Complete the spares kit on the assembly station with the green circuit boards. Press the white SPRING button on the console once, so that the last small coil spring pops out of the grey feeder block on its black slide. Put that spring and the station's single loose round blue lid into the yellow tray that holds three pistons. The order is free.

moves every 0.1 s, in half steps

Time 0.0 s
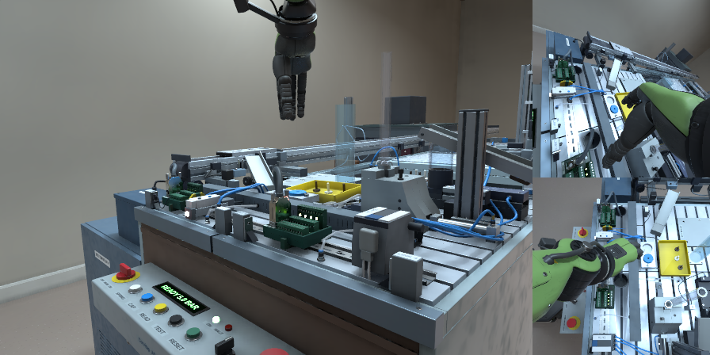C509 R508502414500600501504499600096t515488623i521606624m504606625r487607622e511396345

hold
Rt507504501i500503499m500501500
Rt537527501i501509496m500509499r500504499
Rt557557487i503525486m500522495r499513495
Rt549581466i505530479m500538483r497528485
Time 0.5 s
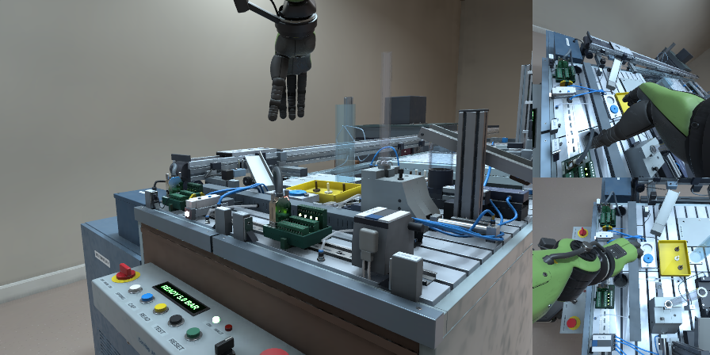C509 R508502414500600501504499600088t553514623i522616620m504617624r487612620e511396345

Rt509586453i504527478m500535479r496530480
Rt485559464
Rt480530482i501505495m501508492r498509492
Rt489509495i499500500m501500500
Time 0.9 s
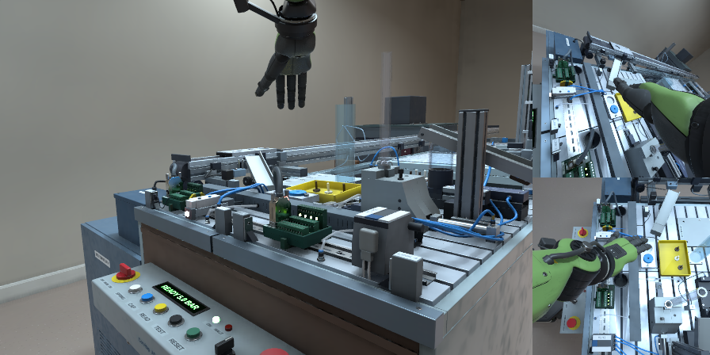C509 R508502414500600501504499600032t563599576i526639602m504652603r483642600e511396345

Rt496494506i493477517m500474518r500489509
Rt492479512i490443526m499427519r502449521
Rt483465511i494423518m501401483r505410499
Rt471457500i498440505m502426454r506416459
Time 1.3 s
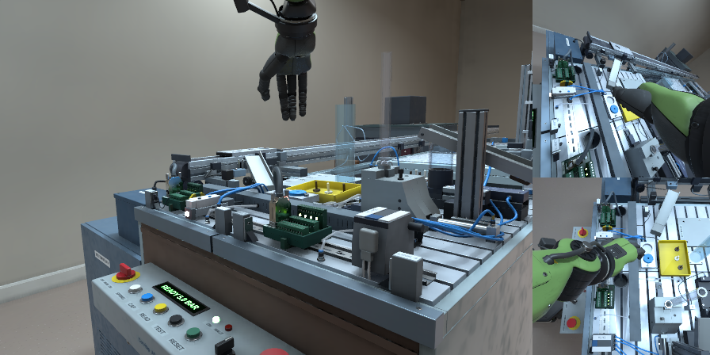C509 R508502414500600501504499600000t550582588i516584629m503575620r484586620e511396345

Rt473463495m503468458r506454450
Rt483479494r502489469
Rt491490496m500498493
Rt496497497i500498500m500500496r500500495
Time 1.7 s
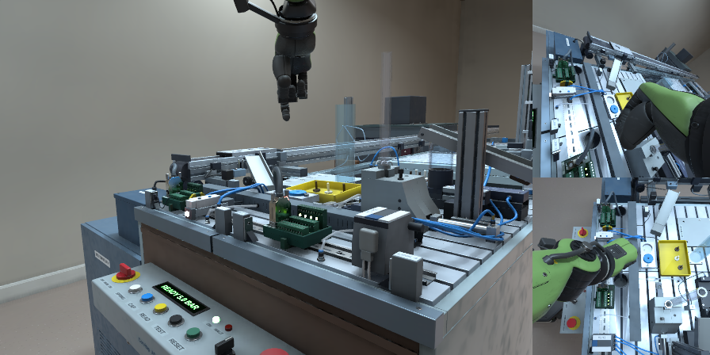C509 R508502414500600501504499600000t524547582i517553626m506543577r490540570e511396344

R496500501t497498498i501495499
R491500502500498500500
R483500500503494500500
R473500500506490501500
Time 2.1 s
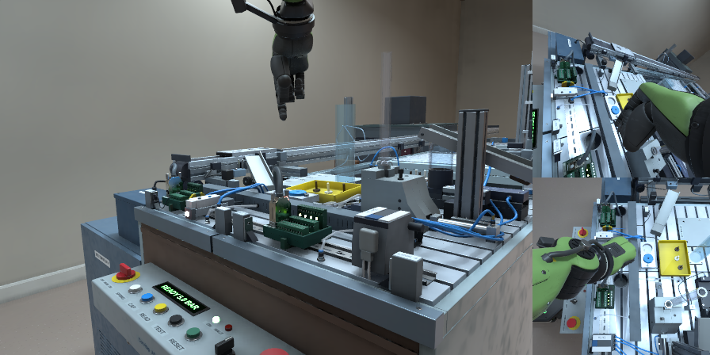C509 R506502414500600502502498600000t521545580i518548625m506544575r490540566e511397344

R461500502508490504500
R451500502511490504500
R443502500514492505500
R434504499516494505500
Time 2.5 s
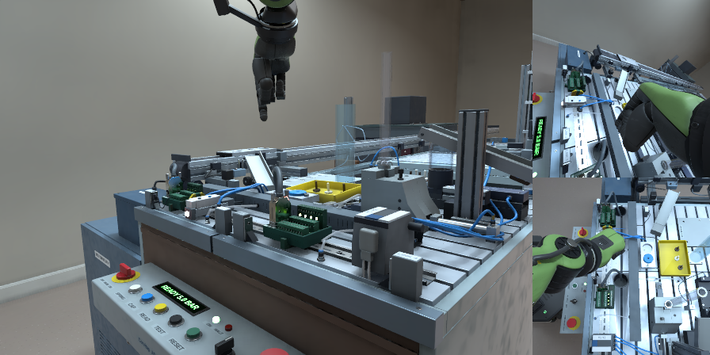C509 R497502415497600509496491599000t521545580i518548625m506544575r490540566e510403337

R427508500519498506500
R423512500520504507500
R420516500519510508500
R417520502518514507500
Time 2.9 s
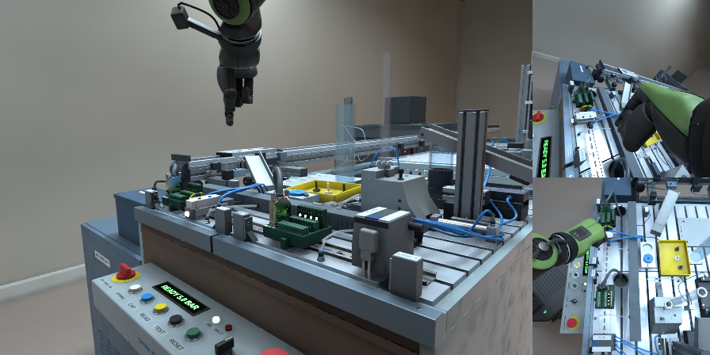C509 R481504415493597523499477597000t521545580i518548625m506544575r490540566e501420323

R415522504515516506500
R414526505509518506500
R416532505505520504500
R419536506501518504500
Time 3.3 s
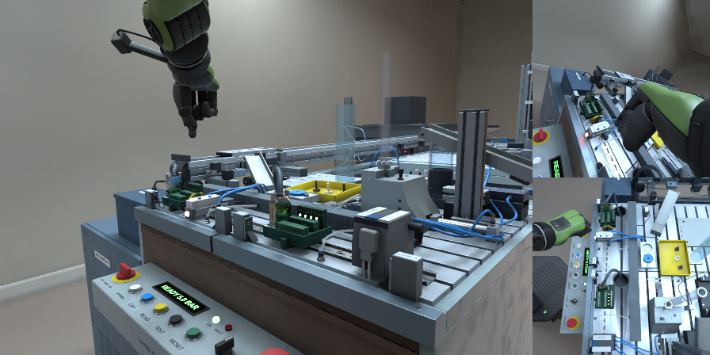C509 R463510417493595531512470595000t521545580i518548625m506544575r490540566e479444312

R422540506498514504500
R428546504495512504500
R434550505491508502500
R441554504490504500500
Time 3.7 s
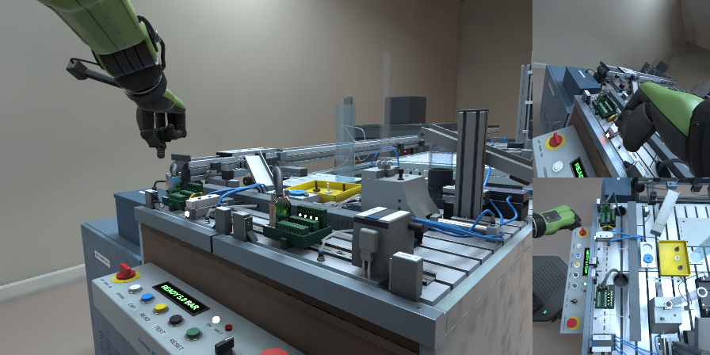C509 R448519418494596529521473594000t521545580i518548625m506544575r490540566e454459311

R445558504492500499500
R450562503492498499500
R456566505493496498500
R464568505492494496500
